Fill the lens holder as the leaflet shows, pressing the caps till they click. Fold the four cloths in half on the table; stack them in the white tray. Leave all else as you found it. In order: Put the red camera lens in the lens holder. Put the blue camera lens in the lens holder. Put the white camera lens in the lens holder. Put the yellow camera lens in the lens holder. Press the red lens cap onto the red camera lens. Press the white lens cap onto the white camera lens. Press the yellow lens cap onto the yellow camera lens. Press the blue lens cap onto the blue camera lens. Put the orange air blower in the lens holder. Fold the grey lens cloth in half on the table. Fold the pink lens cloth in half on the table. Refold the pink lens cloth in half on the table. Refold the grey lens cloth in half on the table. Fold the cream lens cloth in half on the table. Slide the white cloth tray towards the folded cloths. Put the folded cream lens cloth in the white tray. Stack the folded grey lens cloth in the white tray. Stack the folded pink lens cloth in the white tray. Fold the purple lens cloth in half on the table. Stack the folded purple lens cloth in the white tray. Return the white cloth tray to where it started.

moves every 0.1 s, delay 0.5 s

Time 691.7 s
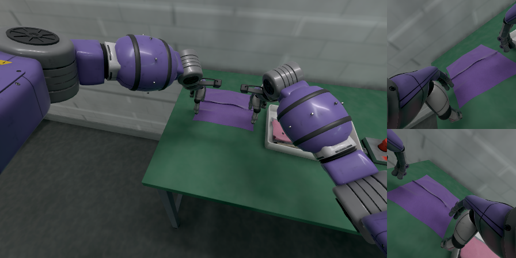C550 R553612361499600494521506598059t515510625i524584625m506584625r490540566e574575271 L503612374499600493479493403060t515491625i523416625m506416625r490460566e439537313 E512550

R500514501 L501514501
R500513500 L500513501
R500511500 L500510500
R500508500 L500508500
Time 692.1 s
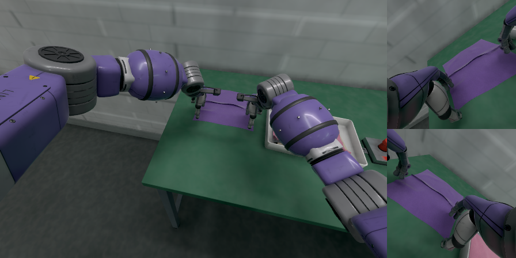C550 R552622364499600493522507597059t515510625i524584625m506584625r490540566e570576272 L504622377499600493479492403060t515491625i523416625m506416625r490460566e445544313 E512550

R500506500 L500506500
R500506500 L499506500
R500504500
hold
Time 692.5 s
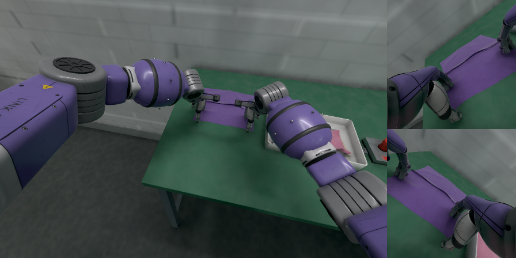C550 R553628365499600493522507597059t515510625i524584625m506584625r490540566e568578271 L505628377499600493479493403060t515491625i523416625m506416625r490460566e447548312 E512550

Ri500501500 L500502500500500501500m500499500
hold
hold
R499503495 L498502495e496496501
